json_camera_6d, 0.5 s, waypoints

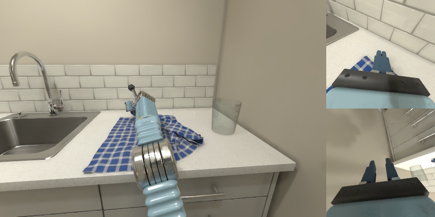R 322 182 132, 32 57 76, -87 -14 48, 30. L -186 -4 798, -48 12 87, 86 -16 49, 2. Camera 1203, 0 -96 -29
{"right": {"position": [0.322, 0.182, 0.132], "rotation": [-0.380, 0.811, -0.446, -0.867, -0.144, 0.478], "gripper": 0.030}, "left": {"position": [-0.186, -0.004, 0.798], "rotation": [-0.196, -0.980, 0.032, 0.856, -0.155, 0.493], "gripper": 0.002}}

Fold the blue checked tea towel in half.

{"right": {"position": [0.321, 0.182, 0.132], "rotation": [-0.380, 0.810, -0.446, -0.867, -0.144, 0.478], "gripper": 0.030}, "left": {"position": [-0.209, 0.015, 0.805], "rotation": [-0.188, -0.981, 0.054, 0.869, -0.140, 0.474], "gripper": 0.000}}
